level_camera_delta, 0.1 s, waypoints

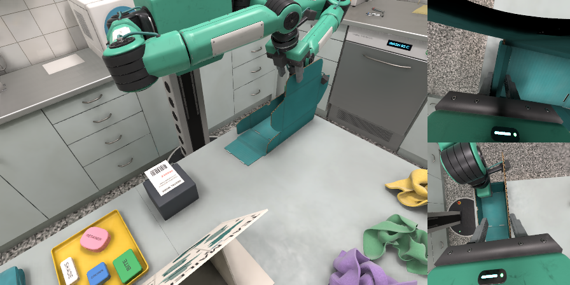R 201 381 684, 27 93 26, 69 0 -72, 51. L 278 601 808, 6 100 -5, -75 1 -66, 28. Camera 625, -7 68 73, 100 10 0

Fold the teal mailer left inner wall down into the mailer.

R500500500500499501500 L502500501499500500494
